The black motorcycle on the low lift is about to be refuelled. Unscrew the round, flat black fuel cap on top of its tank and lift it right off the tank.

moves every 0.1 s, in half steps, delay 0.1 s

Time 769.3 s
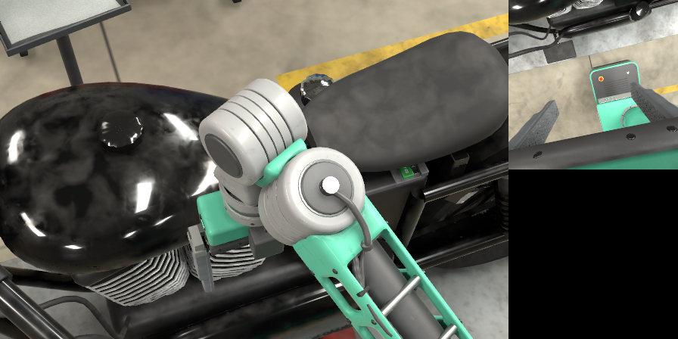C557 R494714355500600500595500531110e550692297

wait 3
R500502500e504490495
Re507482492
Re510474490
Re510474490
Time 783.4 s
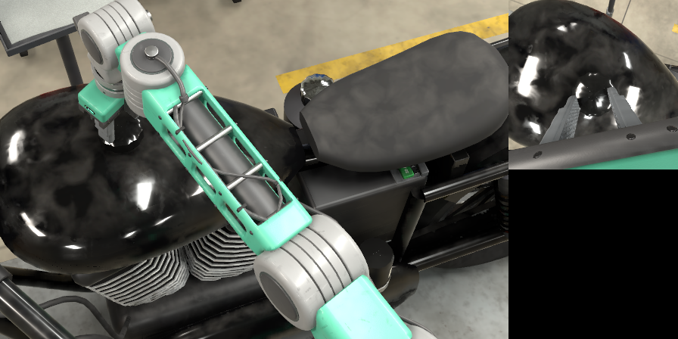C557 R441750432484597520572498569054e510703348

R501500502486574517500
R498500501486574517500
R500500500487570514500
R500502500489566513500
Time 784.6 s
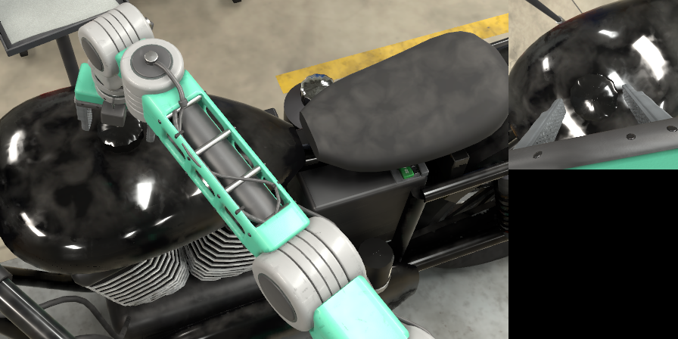C557 R440755433484597520598518490088e509707349

R497508504500500500460
R498504501500500500460
hold
hold
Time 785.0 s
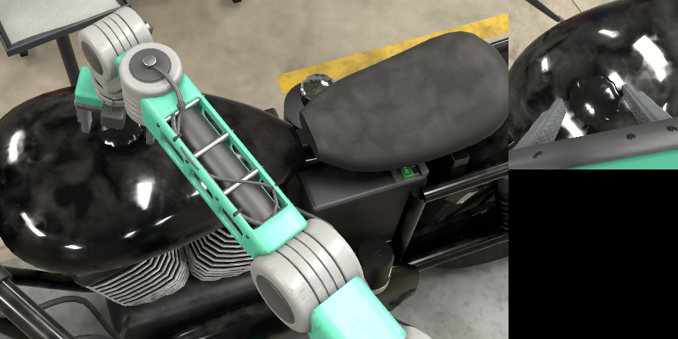C557 R440756434484597520598518490088e508709350

R500500500500498500460
R500500500501498502460
R497498499501500502490
R497498499500500500490
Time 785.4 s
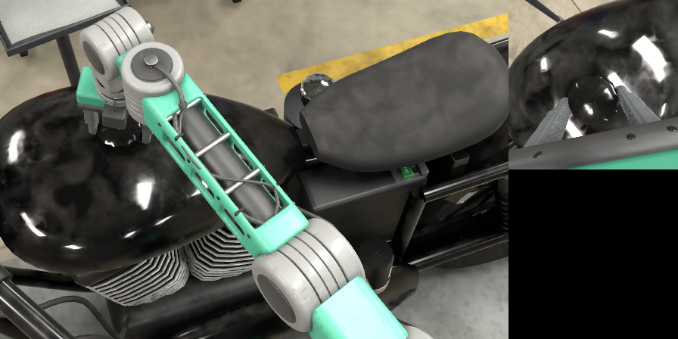C557 R441756434484597520598518490071e509707349

R497498499500500500490
hold
hold
hold
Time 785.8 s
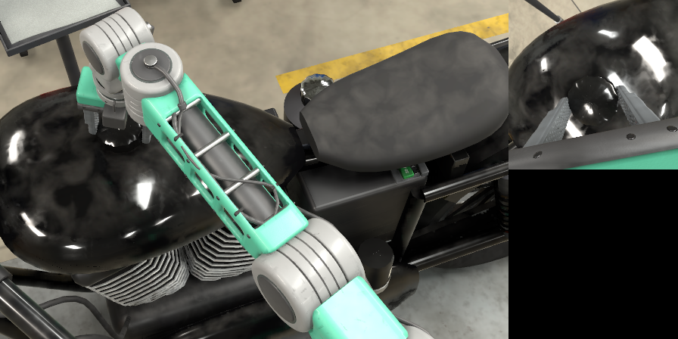C557 R441756434484597520598518490071e508708349

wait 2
R497498499502490499500
R497498499504476495500
R497498499509456491500
R498498501513440486500
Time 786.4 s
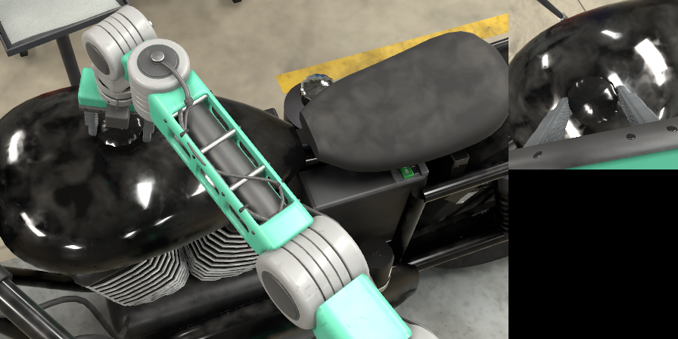C557 R441756434483597519598517503071e510708350

R497498499516418480500
R495496496519402476500
R495498498520400478500
R497500499518406479500
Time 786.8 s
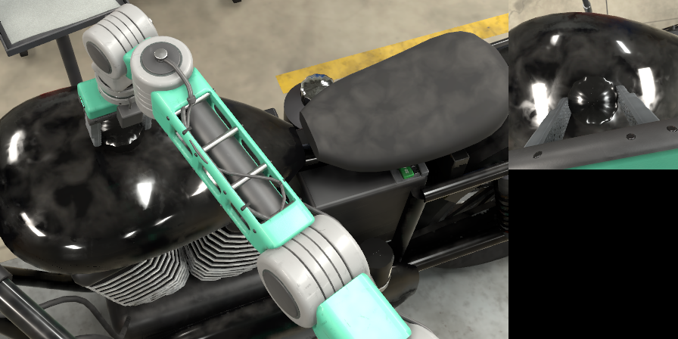C557 R441756434483597519582503556070e510708351

R497502499518406479500
R496502500520406478500
R488504495517414481500
R489508497513428486500
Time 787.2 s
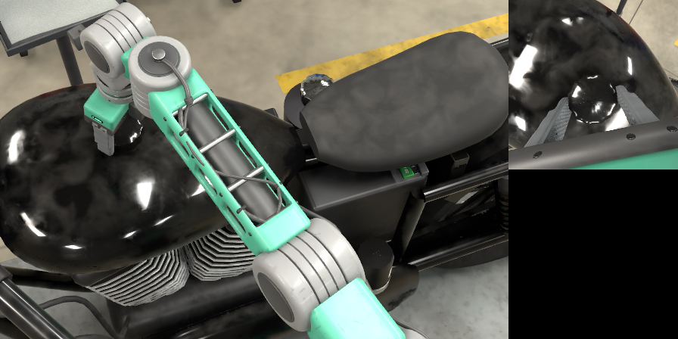C557 R441755434484597519538488592070e511708351

R492510498510446490500
R491512500507462492514
R488512502506476494500
R489514504
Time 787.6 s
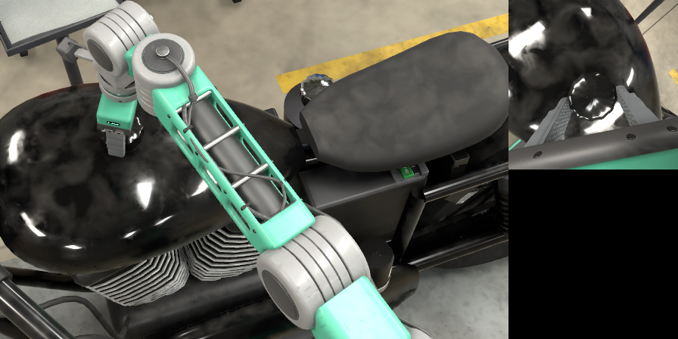C557 R442754434484597519514483598070e510709351

R489514504
R490514506503494498500
R489508501
R487502493
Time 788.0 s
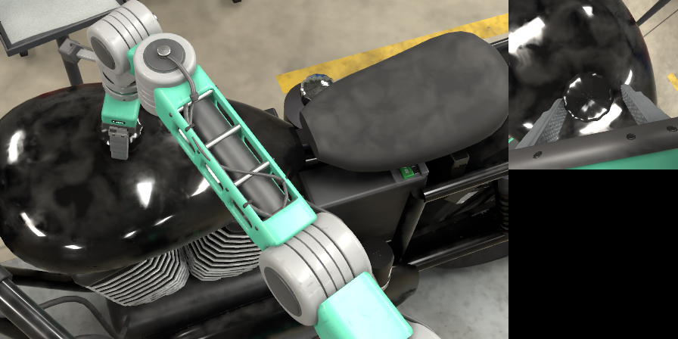C557 R442756435484597519511483598084e510708351

R490498494501510502500
R493496495497524504500
R497498499493542508500
R498500501491560512500
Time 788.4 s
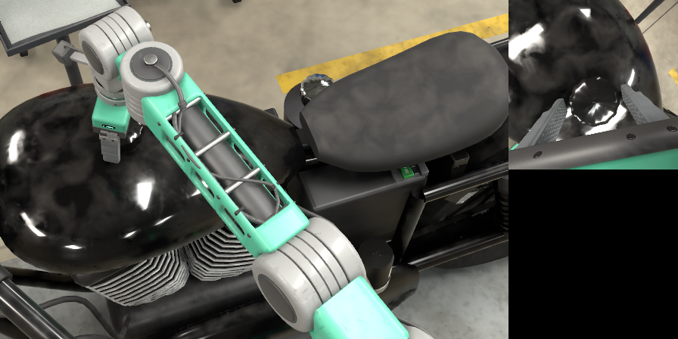C557 R440756434484597520526485595084e508708349

R504496503486578517500
R503494501485590518500
R504498503485592518500
R501502502485586518500e503500501
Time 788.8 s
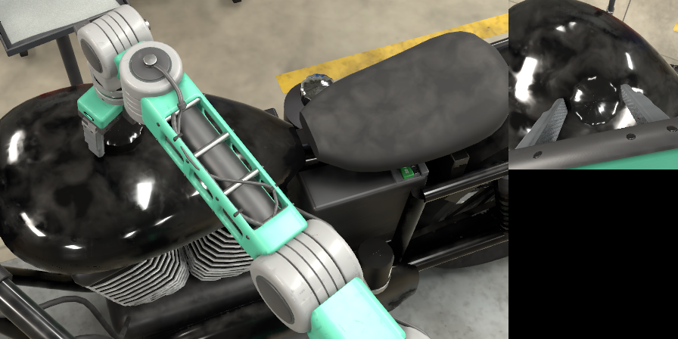C557 R440755434484597520575498566084e507710350

R502500499486586519500
R503502501486588519500e504488500
R500504500486578517500
R498504501489562513500
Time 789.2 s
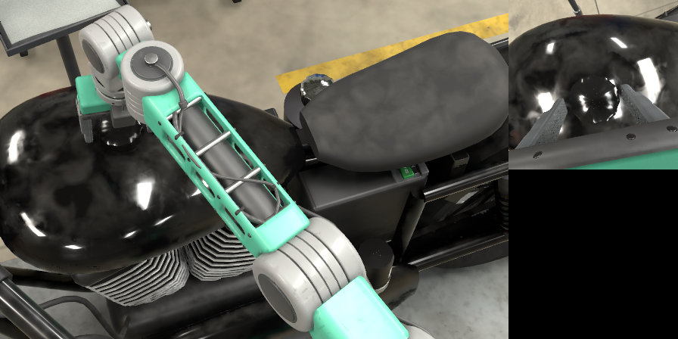C557 R440756434484597520598513514084e508709350

R501498502493544508500
R502498499497528506460
R500502500497514504460
R500500500498506501460
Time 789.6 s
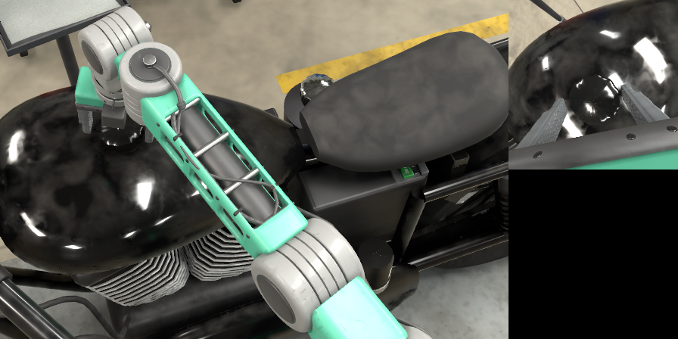C557 R440756434484597520598518491084e509707349

hold
R498502501500500500500
R502500499
hold
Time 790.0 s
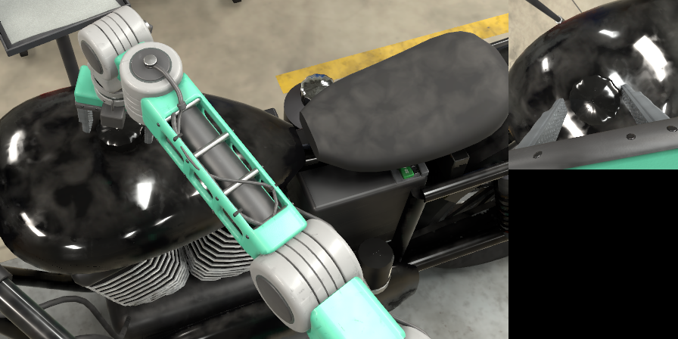C557 R440756434484597520598518490076e508709350

R500500500500500500460
R497498499500500500490
R497498499500500500490
R497498499500500500490
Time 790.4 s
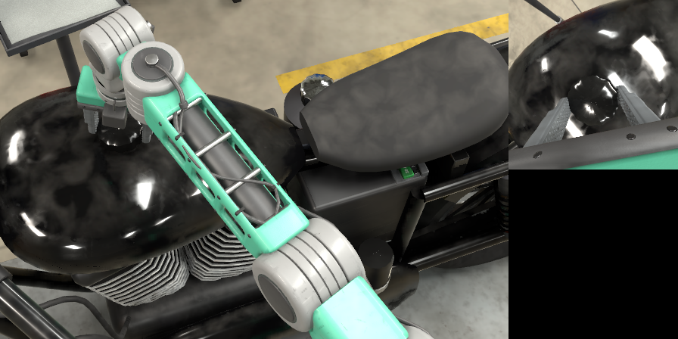C557 R441756434484597519598518490072e508708350

hold
hold
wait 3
R497498499503488498500
R497498499504476495500
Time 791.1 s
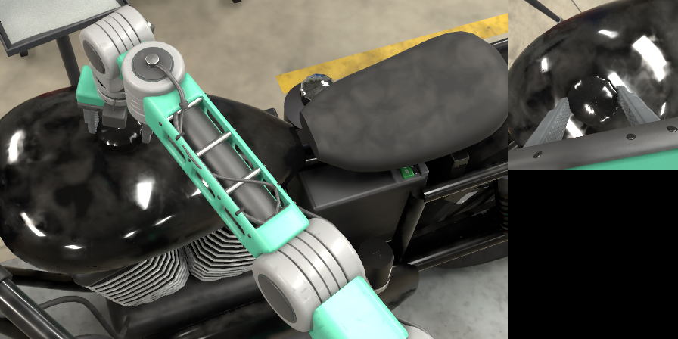C557 R441756434484597519598518490072e509708349

R497498499507456492500
R498498501511438487500
R498498501517420481500
R498496501520408478500
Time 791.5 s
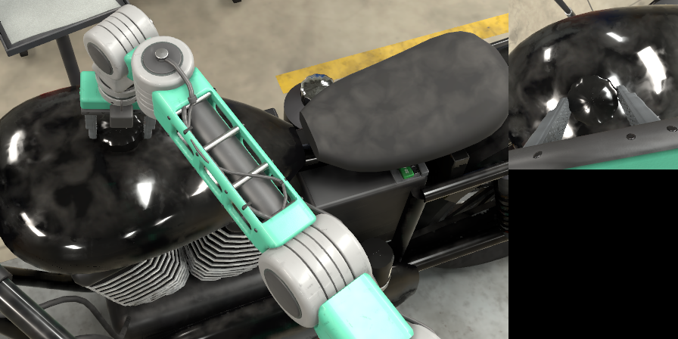C557 R441756434482597519597514522071e510706350

R498496501519406476500
R497494502518410479500
R497498499516412480500
R500500500514412481500
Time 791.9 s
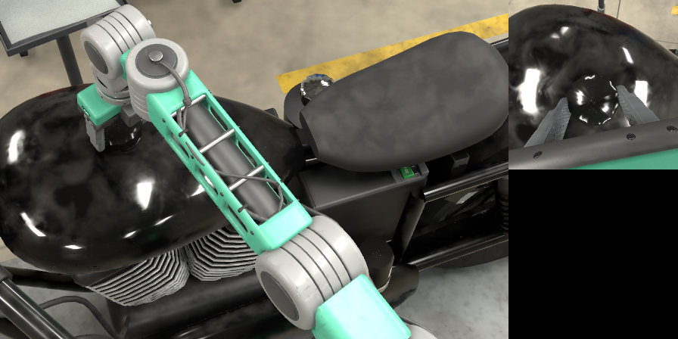C557 R440756434484597520565496576070e508709350

R501496502514422483500
R503498501511438487500
R503496501509456491500
R503496501506470494500
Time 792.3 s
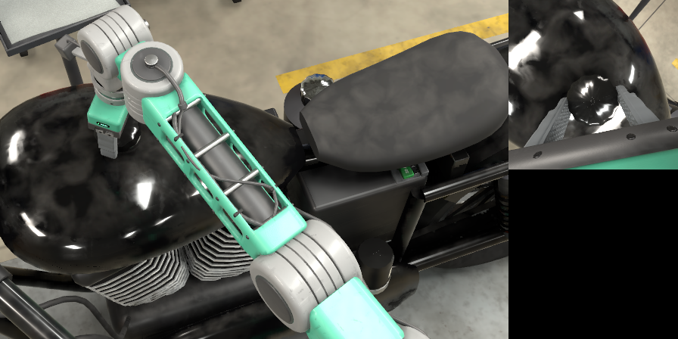C557 R440755434484597519520484597070e508709350

R500496500503484496500
R497494499
hold
R500498500
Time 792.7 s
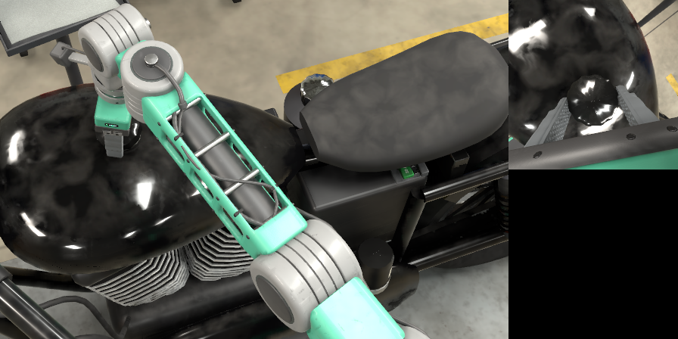C557 R440755434484597520510482598070e508711350

hold
hold
hold
R501488497
